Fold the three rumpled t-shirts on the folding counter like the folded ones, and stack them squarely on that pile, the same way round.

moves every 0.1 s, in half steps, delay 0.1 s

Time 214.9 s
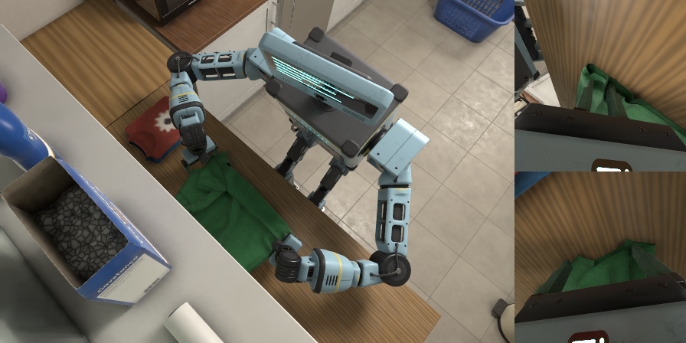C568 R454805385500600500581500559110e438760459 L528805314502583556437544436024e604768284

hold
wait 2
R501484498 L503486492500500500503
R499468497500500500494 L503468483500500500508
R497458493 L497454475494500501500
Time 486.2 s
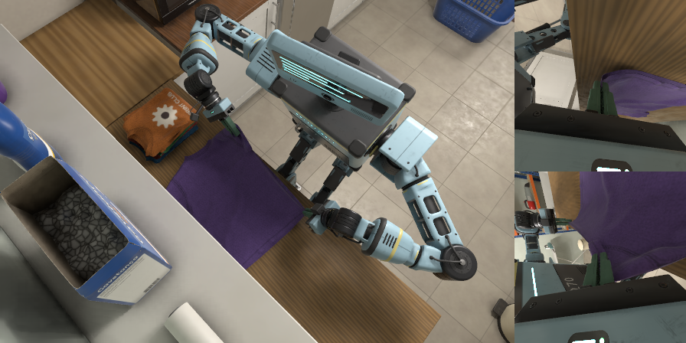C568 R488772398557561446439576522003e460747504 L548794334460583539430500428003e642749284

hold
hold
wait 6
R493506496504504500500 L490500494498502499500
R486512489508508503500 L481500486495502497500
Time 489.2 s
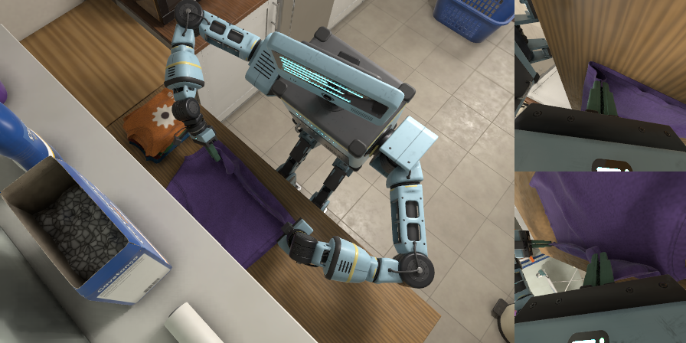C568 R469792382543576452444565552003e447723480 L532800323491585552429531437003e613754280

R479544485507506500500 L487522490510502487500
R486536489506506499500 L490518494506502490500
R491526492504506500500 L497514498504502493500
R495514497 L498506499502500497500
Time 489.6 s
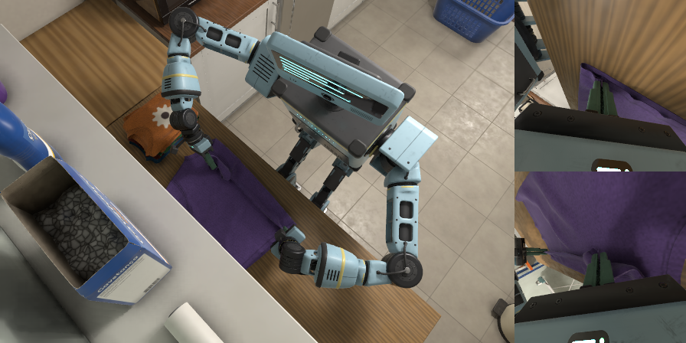C568 R465801378542578454447562558003e445722472 L530805321500581558431542441003e607756281

hold
hold
hold
R498498499500500500507 L498498499500500500515
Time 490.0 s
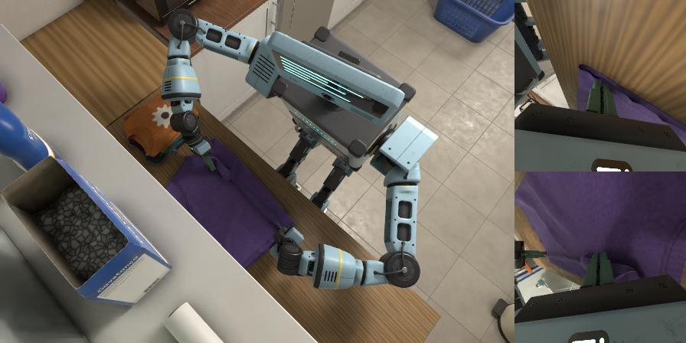C568 R465803378540579454448561559003e444722471 L530806321501581559432544441003e606756281

R498496496500500500514 L498496499
R498494496 L498494499
R498494496500500500507 L498494499500500500507
R497494498 L497494498
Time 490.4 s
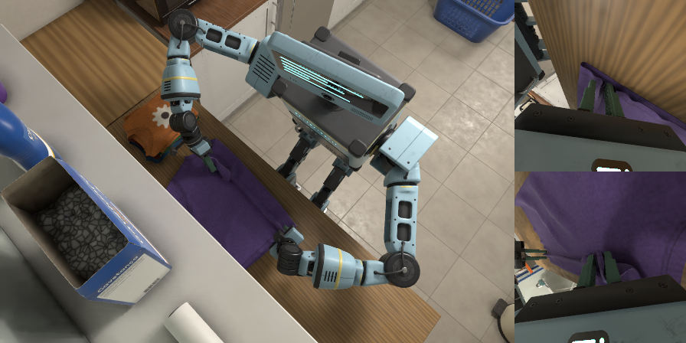C568 R464802377540579454448561559023e444722471 L529805321501581559432544441024e606756281

R497496498 L497496498
R497498498
hold
hold
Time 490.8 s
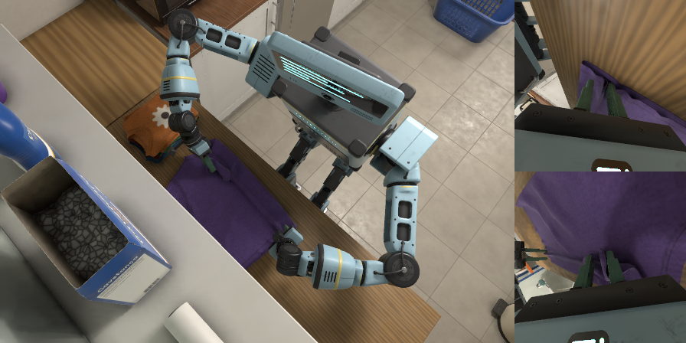C568 R464801377540579454448561559024e444722471 L529804320501581559432544441024e605756281

hold
R494488506501500498504 L501488491497502501504
R487474513502502497500 L499474483493502503500
R480460521502504497500 L497460475489502503500
R480454528503506495500 L495458471486504503500
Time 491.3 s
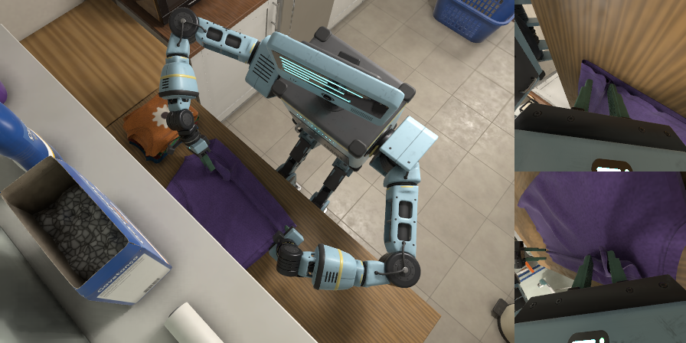C568 R462799378541579454449562560028e445722473 L529801318500582557431542441028e606754281

R484450530506506494500 L487462468485504505500
R489450529506506494504 L482472468485504502504
R498450527506506494500 L477482469483504501500
R504452528507508493503 L470486472483504501500
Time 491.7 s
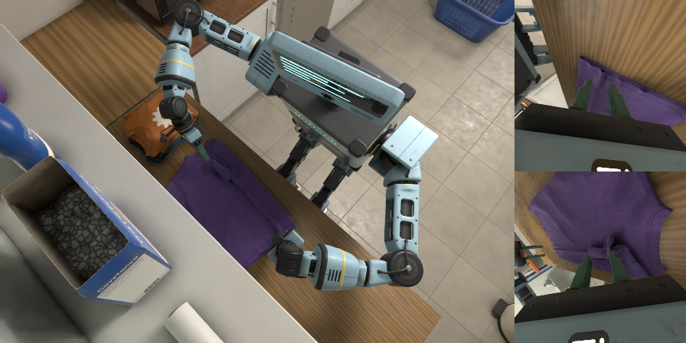C568 R459788384542579455454561564032e448722482 L527794312500588548429534439032e604749280

R509454531507510493500 L465490473483504501500e464476506
R513454536507510493500 L459492475483504501505
R517456541506510494500 L454492479483504501500
R522458544504510493504 L451496481483504501500
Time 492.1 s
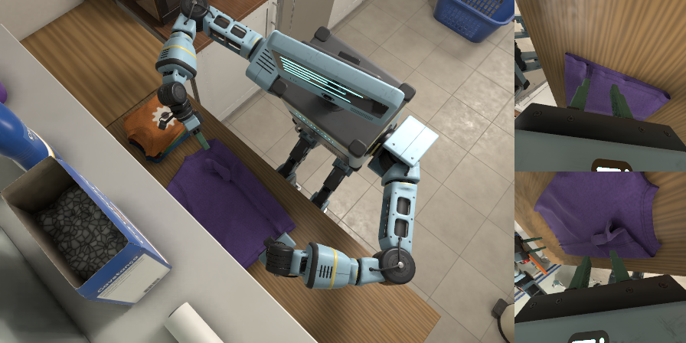C568 R460778391542579455462560570035e452725491 L519791306501593537426525437037e596744281

R525460546505508492500 L457496485485504502500
R529462548507508493500 L467500489487502502500
R527470540506506494500 L483500494
R521478530505506496500 L494500499
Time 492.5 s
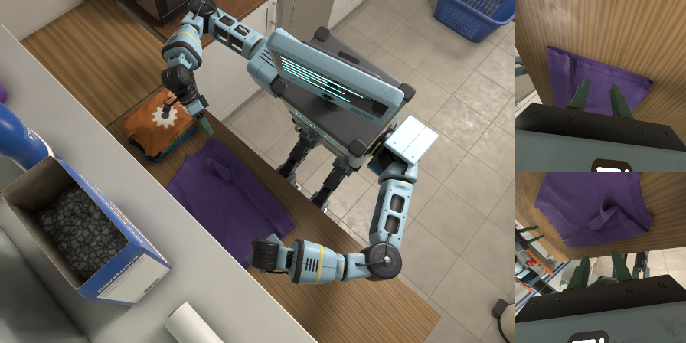C568 R465769401543579456470559575039e457737500 L510790302501596526425518437037e587742284

R512488515
R504496505501500498504
hold
hold
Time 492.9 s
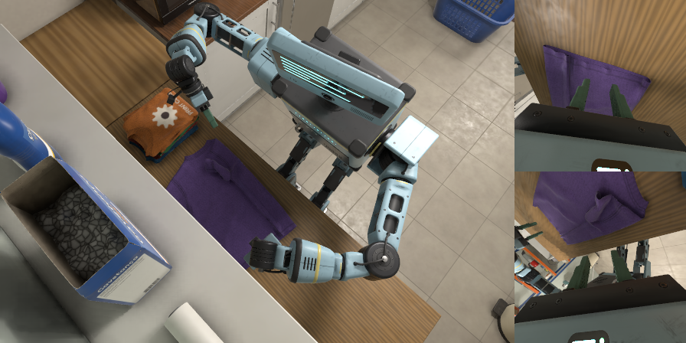C568 R468766405543579456473558577042e458744503 L510790302501597526425517436037e586742284

R500500500500500500497
hold
hold
hold
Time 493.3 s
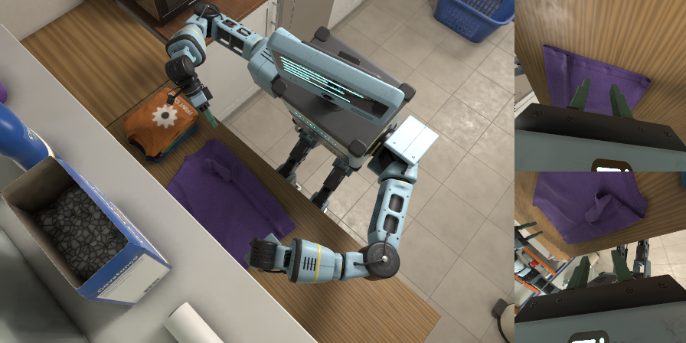C568 R468766405543579456473558577040e458744503 L510790302501597526425517436037e586742284

hold
Re498510496
Le500496500
Re496518495
Re495524492 Le501490503
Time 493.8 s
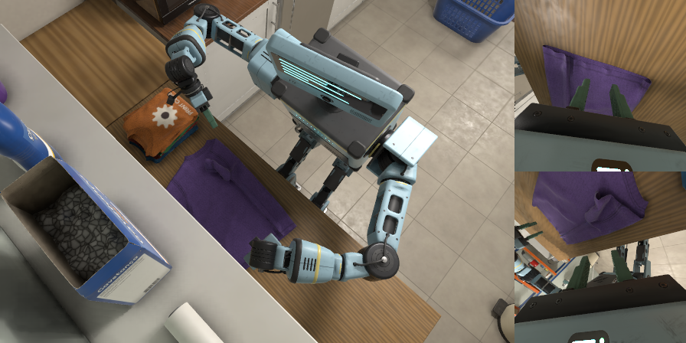C568 R468766405544579456473558577040e458745502 L510791302501597526425518436037e586742284

Re495536490
Re494530487
Re493548481
Re494550480
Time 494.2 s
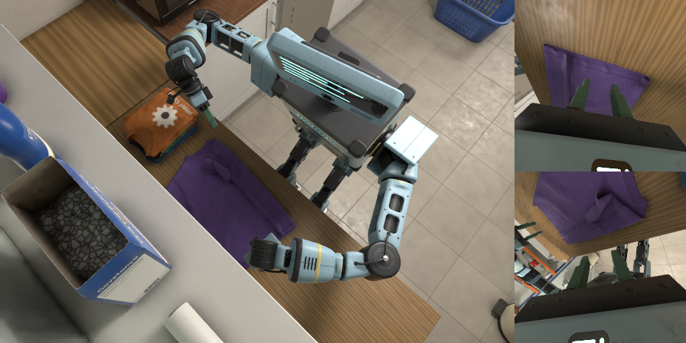C568 R468766405544579456473558577040e457751500 L510791302501597526425517436037e586742284

Re494556472
Re492560467
Re495548471
hold
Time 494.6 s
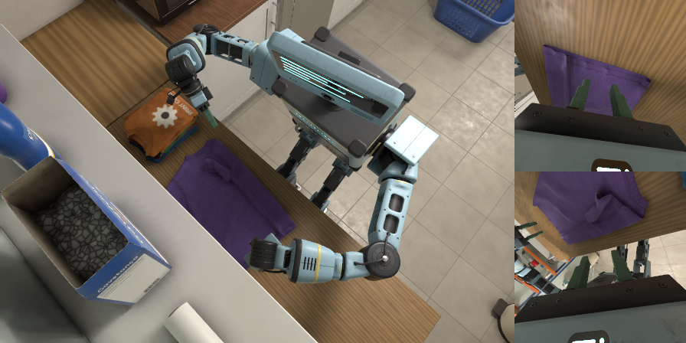C568 R468766405543579456473558577040e456762495 L510790302501597526425517436037e586741284

hold
hold
hold
hold
B493500500
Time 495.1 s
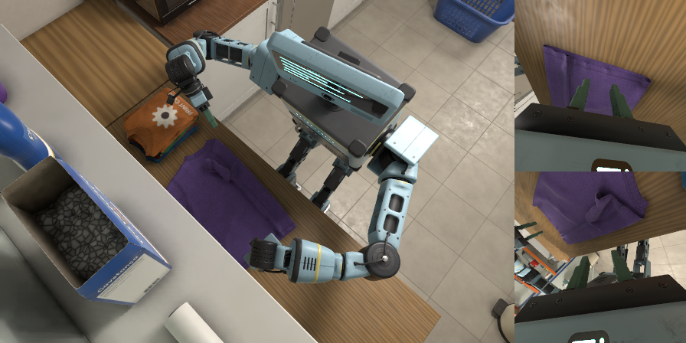C568 R468766405543579456473558577040e455765493 L510790302501597526425517436037e586741284

B481500499
R505498503 B473500498
B474500498
hold
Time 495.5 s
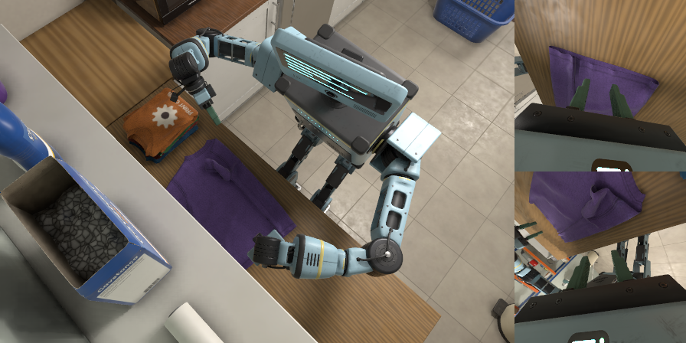C568 R472766410544579456473558577040e460765498 L514791307501597526425518437037e590741289

hold
hold
hold
hold
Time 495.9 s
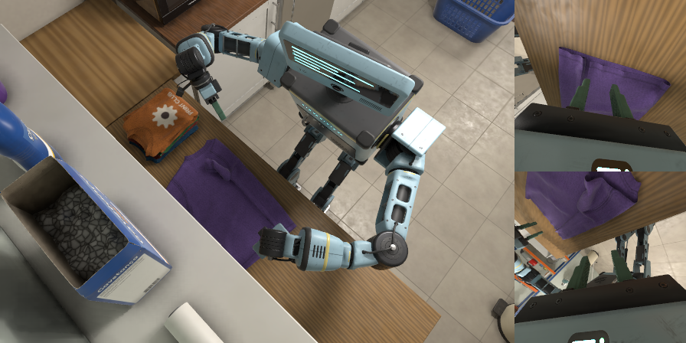C568 R474766412543579456474558577040e463765501 L516791309501597526425518437037e593741291

hold
hold
hold
hold
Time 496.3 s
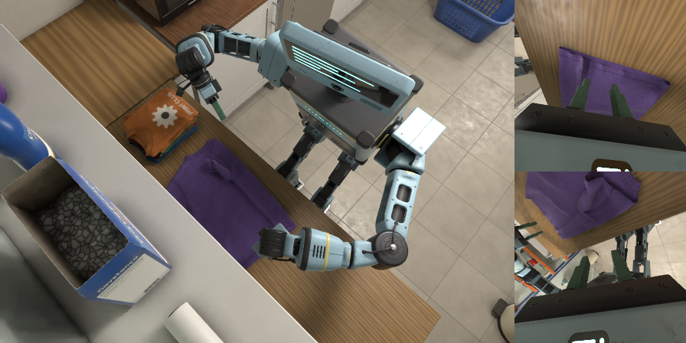C568 R475766413543579456473558577040e463765501 L516790310501597526424517437037e592741291

hold
R501504498504504500500 L497500498
R499508494509510501500 L492502495497500501500
R496514491513518501500 L488504493496500500500
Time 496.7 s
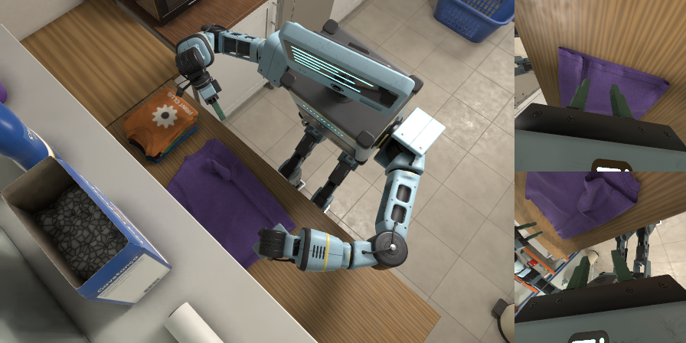C568 R475766413543579456474557578040e462765501 L516790309501597526425517437037e592741291

R496516491518522502500 L487504490496500500504
R497518489519524500500 L486504489494500501500
R498518487518524502500 L483504489494500501497
R498518487521524501500 L483504489494500501500
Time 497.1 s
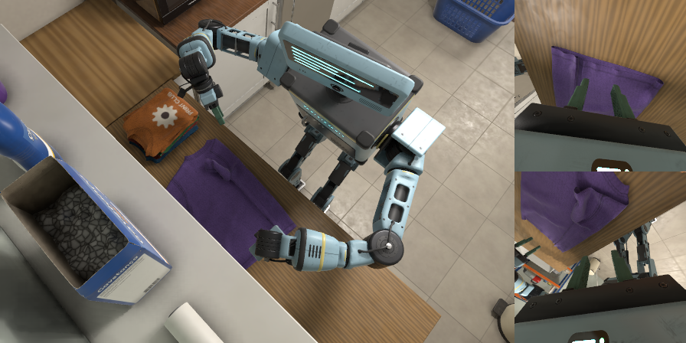C568 R474770411536585461486547587040e461759500 L513791307501597522425515436041e590741292

R496516488521524501500 L484504488494500501500
R497516489519524500500 L484504488496500500500
R499518490518522502500 L483504489494500499500
R499518490520522503500 L485504490493502500500
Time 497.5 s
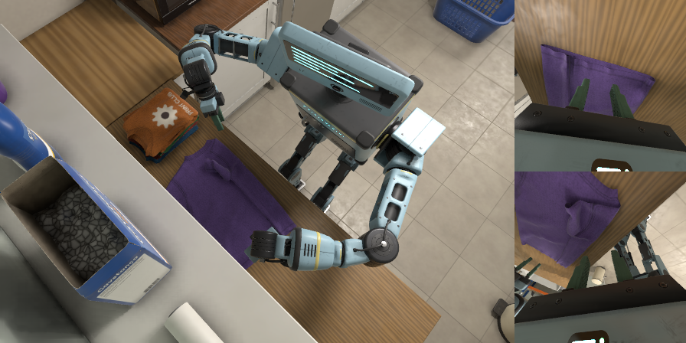C568 R474773408529590468502533594040e457760494 L509792305501598519424513436038e586741294

R497518489521524501500 L485504490494502501504
R497518489521524501500e485500467 L486506489494500501500
R499518490518524502500e486490473 L486506489494500501497
R499516490518524502500e486488473 L484504488494500501500
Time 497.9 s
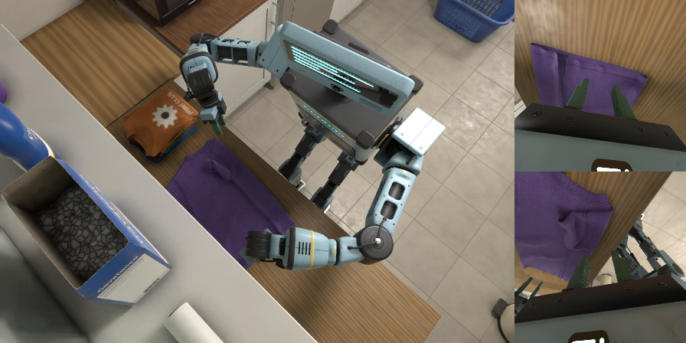C568 R473777406523595477519519596040e454762486 L506793303501599514424510436042e583741295

R499516490521524501500e487488468 L484504488496500500500
R499516490521524501500e487486468 L484502488496500500500
R499518490519522500500e487488471 L485506490493500500500
R501518491519522500500e488488469 L485506490
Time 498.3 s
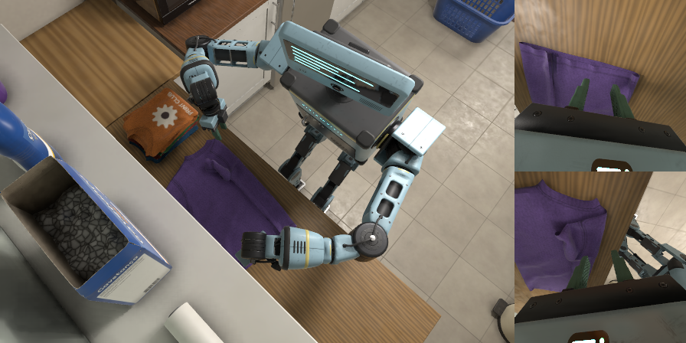C568 R473781404518598488536505593040e451759479 L503794300501599511424508436039e580740297

R501514491518524502500e490486470 L484500488494500501500
R501516491520524503500e491484469 L484502488494500501500
R501516491521522501500e491486469 L486506489494500501504
R499514490519522500500e491484469 L484504488494500501500
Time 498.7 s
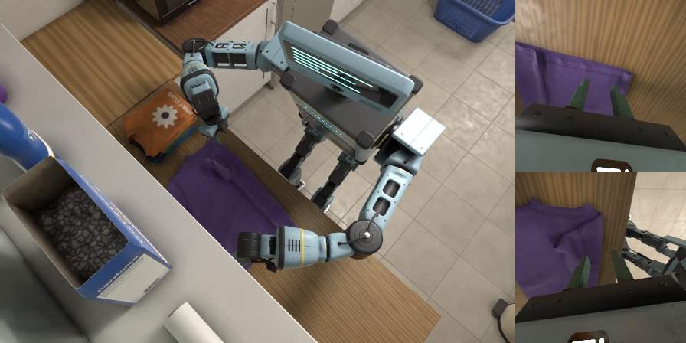C568 R474785402516599499552493585040e449757473 L499795297500600507424505435039e576740299

R499516490519524500500e491484469 L483506489494500499500
R501516491521524501500e493484470 L483504489494500499497
R501514491518522502500e494482468 L485502490494502501500
R501512491515518502500 L489502491
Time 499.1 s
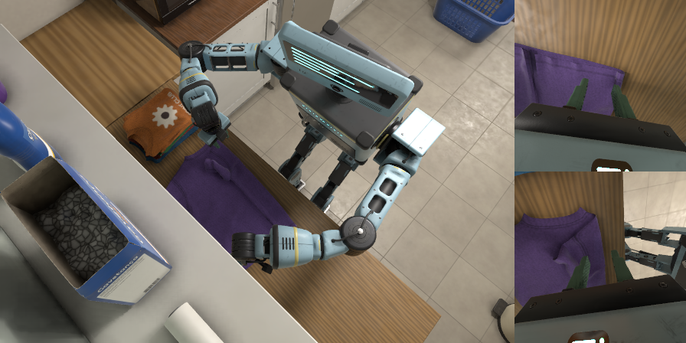C568 R474788400516598511566481573040e447753466 L496796295501600503424502435041e572740302

R501510494512514500500e497492482 L493506493497500501500
hold
hold
R502502501500500500500
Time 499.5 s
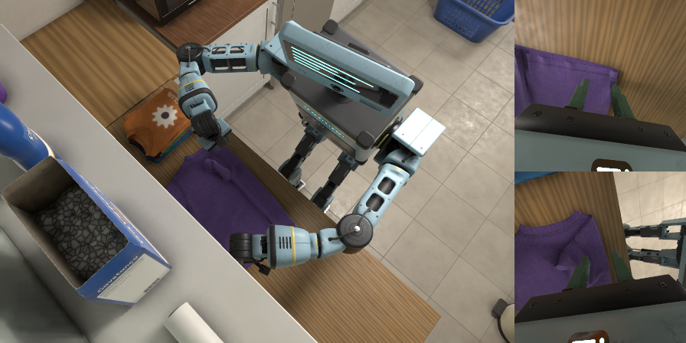C568 R474790398517597517573476564040e447751462 L494796293500600500423500436040e571740303

R500500500
R500502500
R501516498e499496502
R501534494e498494499
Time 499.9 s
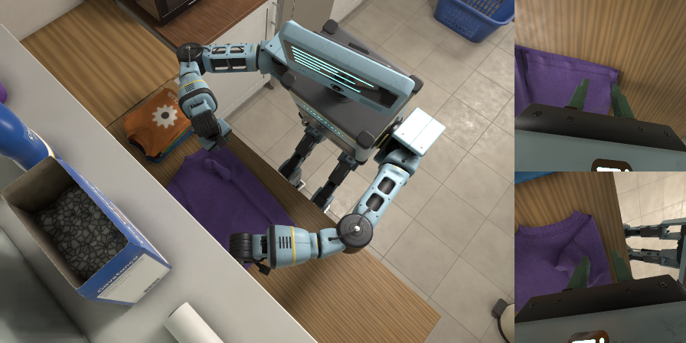C568 R474791398517597518573476564040e447751462 L494796293500600500423500436040e571740303

R497548486
R494552480
R488542474
R482524468
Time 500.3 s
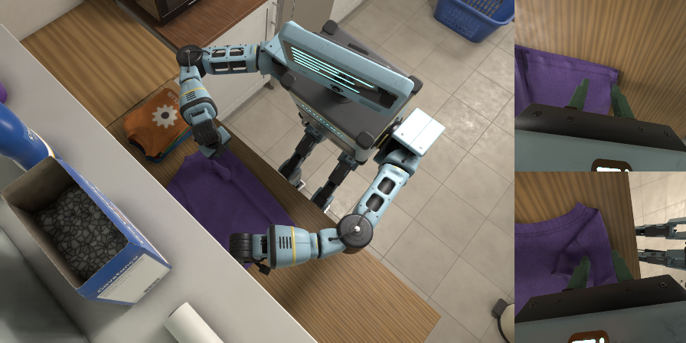C568 R473801395517597518573475564040e447753461 L494796294500600500423500436040e571740303

R473512460
R466508453
R461504450498500503500e501496461
R460502451495500504500
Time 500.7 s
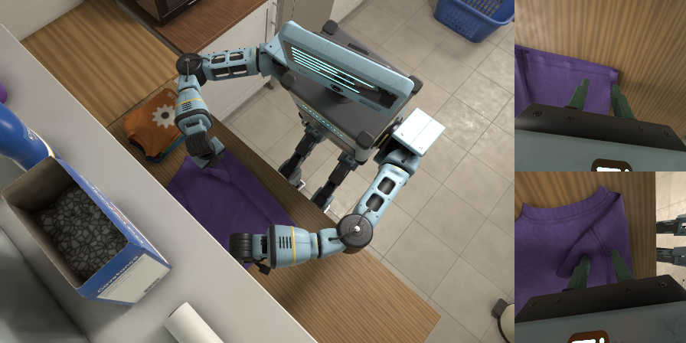C568 R467803386517597518573476564040e447755453 L494796294500600500423500436040e571740303

R461502452494500506500
R461502452493500507500
R461498452493500507500
R460494454493502507505
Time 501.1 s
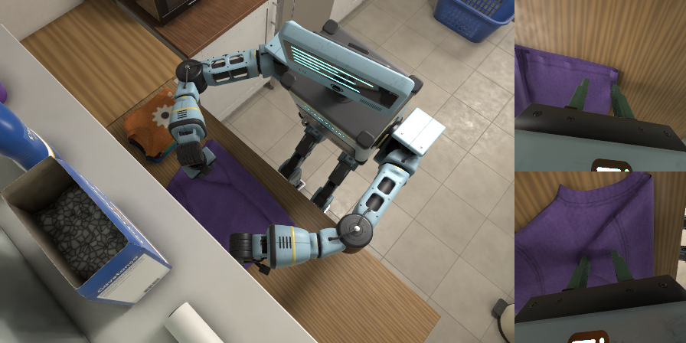C568 R458804375513598514574481565040e448754445 L494796294500600500423500436040e571740303

R459488456493500507500
R460482459493500507500
R456480461493500507500e504480472
R455482463494500506500 L498500499
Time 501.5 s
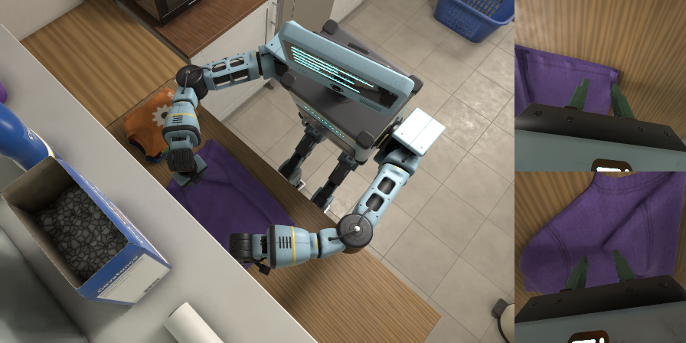C568 R450801366508599509575488565045e449753438 L494796294500600500423500436040e571740303

R456484461494500506500 L497502498
R459492460493500507500 L495506497
R458496457493500507503 L491508492
R456500456494500506500 L487508490
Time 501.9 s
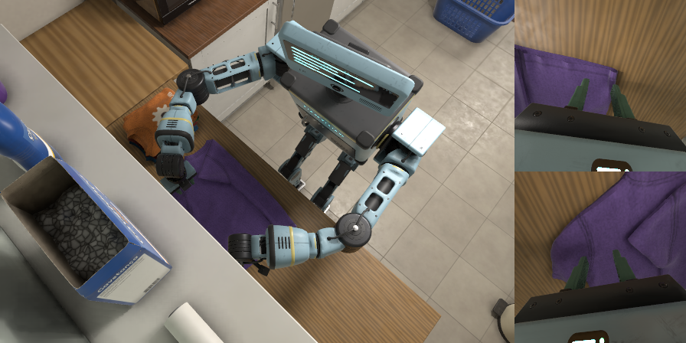C568 R441798357504600504575494566045e450750432 L493797293500600500423500436040e570741303

R456502456494500506500 L487510490
R456502456493500507496 L487510490
R456504456493500507500 L487510490
R456506456493500507500 L486508492
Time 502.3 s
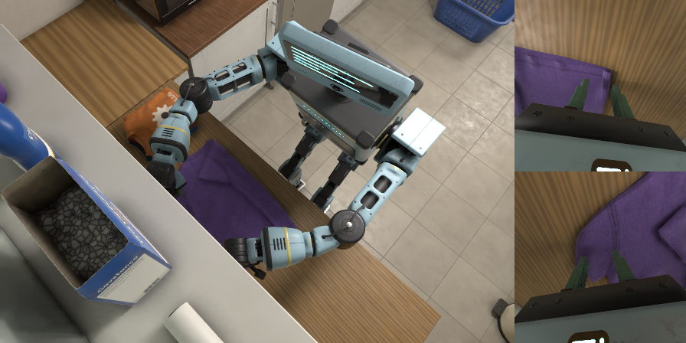C568 R431798347500600500575500566044e454749422 L491799291500600501423500436040e567742306

R466508464494500506500 L491508492
R475506475497500505500 L492506495
R485504486498500503500
hold
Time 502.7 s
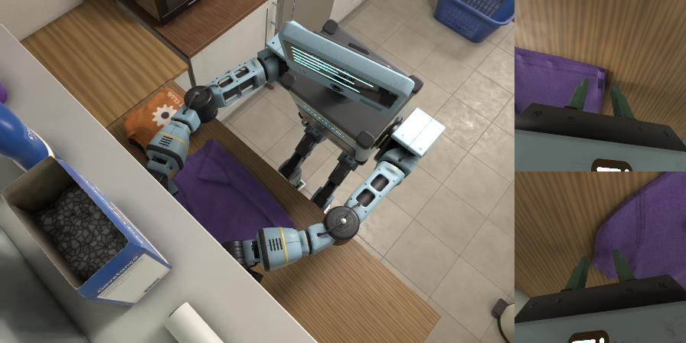C568 R425800341497600497575505566044e459748413 L489801289500600501423500436040e563743309

L500500500
hold
hold
R503506499 L500506500
R503514499 L502514501
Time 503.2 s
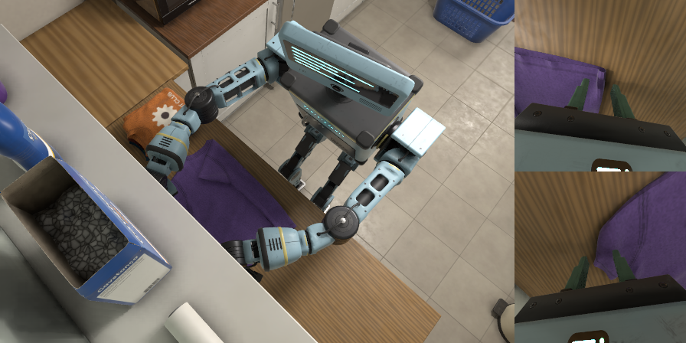C568 R425800340496600496575505566044e459748412 L489801289500600500423500436040e563743309

R503522499 L502524501498498499500
R503526499 L502526501
R504524500 L502524501
R503520499 L502516501
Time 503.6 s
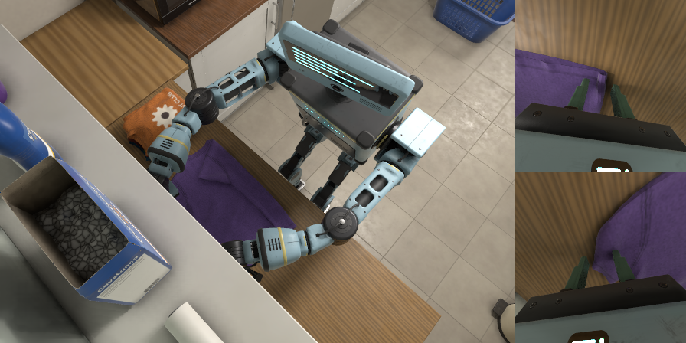C568 R425804340496600496575505566044e459750412 L489805289500600500424500435040e563745309

L502508501
L500504500
hold
hold
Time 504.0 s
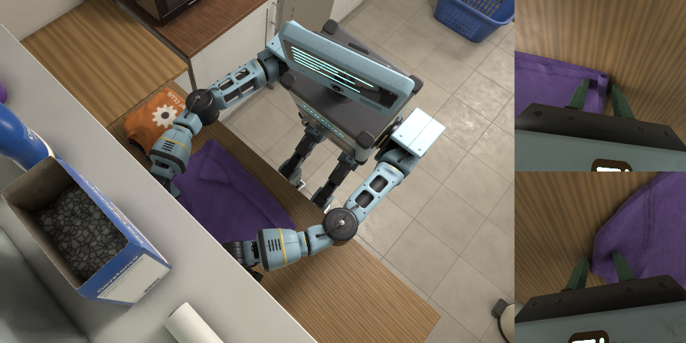C568 R426807340496600496575505566044e460751412 L489807289500600500424500435040e564747309

hold
R500502500
R500504500 L500504500
R500506500 L500506500
R500506500 L500506500
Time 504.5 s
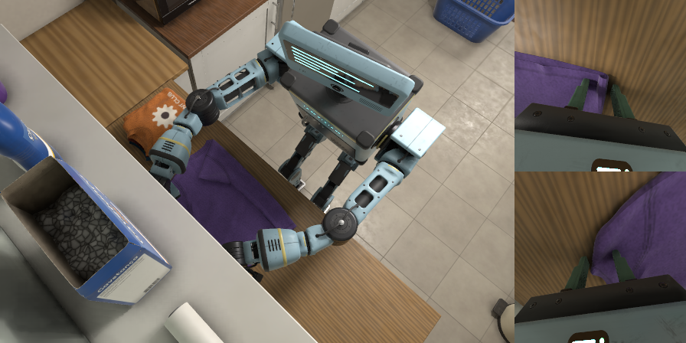C568 R426807340496600496575505566044e460752412 L489808289500600500424500435040e563747309

R500506500 L500504500
R500506500500500500493 L500504500500500500494
R502506501 L502504501
R502504504500500500492 L502504501500500500493
